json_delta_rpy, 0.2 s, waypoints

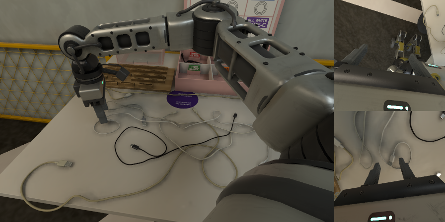R 504 -135 30, 0 0 -100, -90 43 0, 49. L 233 330 412, 0 0 -100, 0 -100 0, 110. Base. Head -40 42. Camera 104 -54 361, 57 -48 -67, -64 -77 0

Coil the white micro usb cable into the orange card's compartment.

{"right": {"position": {"x": -3.9, "y": -3.2, "z": -13.0}, "rotation": {"roll": 0.0, "pitch": 0.1, "yaw": 0.0}}, "left": {"position": {"x": 0.1, "y": 0.2, "z": -0.1}}}
